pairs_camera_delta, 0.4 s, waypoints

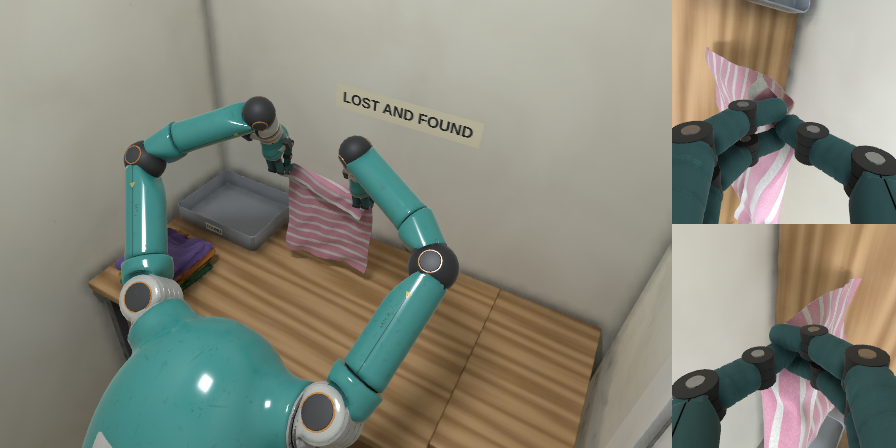R 81 -65 1309, 17 36 92, -35 89 -29, 0, tips 0 -1 141, 12 -1 142, -12 7 146. L -127 -155 1344, 17 36 92, 35 -89 28, 0, tips 0 3 142, 12 -6 144, -12 -6 145. Base. Camera 1885, 4 -78 -63

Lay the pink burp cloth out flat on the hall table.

R: position x=+0 y=+0 z=+0 thumb thumb_x=+0 thumb_y=+19 thumb_z=-13 index index_x=+0 index_y=-13 index_z=-7 middle middle_x=+0 middle_y=-23 middle_z=-12 | L: position x=+0 y=+0 z=+0 thumb thumb_x=+0 thumb_y=-21 thumb_z=-14 index index_x=+0 index_y=+17 index_z=-9 middle middle_x=+0 middle_y=+18 middle_z=-9 | base forward=+0 left=+0 turn_left=+0.0
